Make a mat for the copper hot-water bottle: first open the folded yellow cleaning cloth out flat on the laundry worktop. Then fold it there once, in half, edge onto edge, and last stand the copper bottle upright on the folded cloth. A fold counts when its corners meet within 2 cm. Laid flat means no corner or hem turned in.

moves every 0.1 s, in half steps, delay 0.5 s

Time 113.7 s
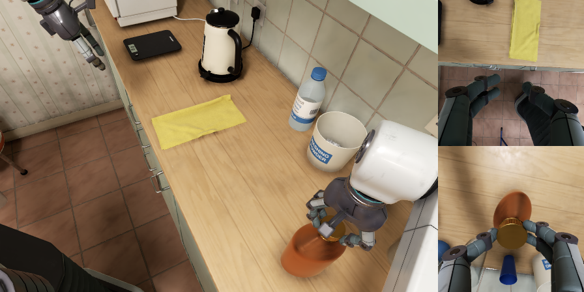C551 R556620301505600502435502576036t500473645i512526646m488528646e512589220 L427602402530594516545500411033t500526646i512476646m488476646e319574385

R432490578
R433490583
R436492587
R441494591
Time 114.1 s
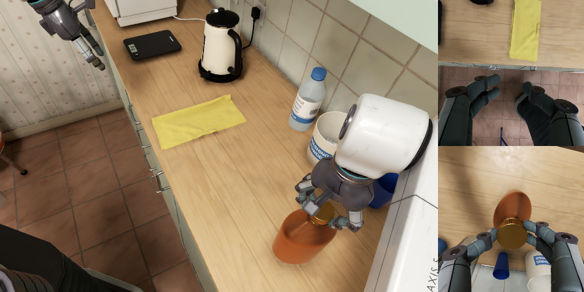C551 R548615310505600502435502576036t500473645i512525646m488528646e515588226 L427602402530594516545500411033t500526646i512476646m488476646e319574385

R442494594
R444494593e513488593
R444494593e506484594
R445492591
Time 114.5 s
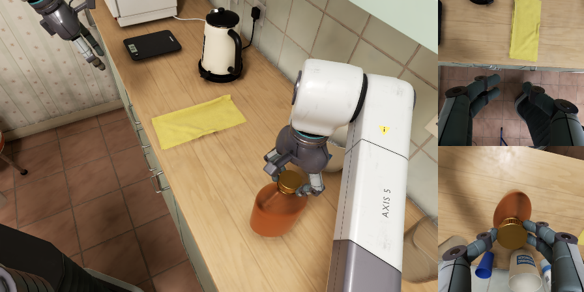C551 R535614327505600502435502576036t500473645i512525646m488528646e520586239 L427602402530594516545500411033t500526646i512476646m488476646e319574385

R443494590
R444496593
R444494593
R444494593
